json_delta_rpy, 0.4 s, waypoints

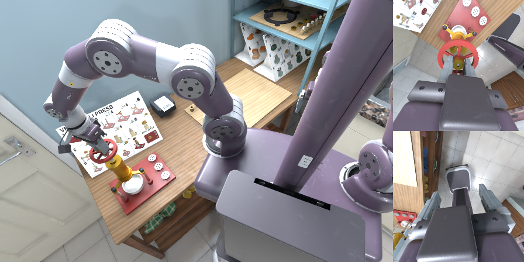R 370 -50 311, 0 0 -100, 0 -100 0, 94. L -93 601 362, 1 0 -100, 6 -100 0, 28. Base. Camera -276 54 948, 50 35 -79, 43 -90 -12

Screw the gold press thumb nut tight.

{"right": {"position": {"x": -0.4, "y": -0.1, "z": 0.1}, "rotation": {"roll": 0.1, "pitch": 0.0, "yaw": 0.0}}, "left": {"position": {"x": -0.8, "y": -0.4, "z": 0.2}, "rotation": {"roll": 0.9, "pitch": 0.2, "yaw": -48.5}, "grip": 0.17}}
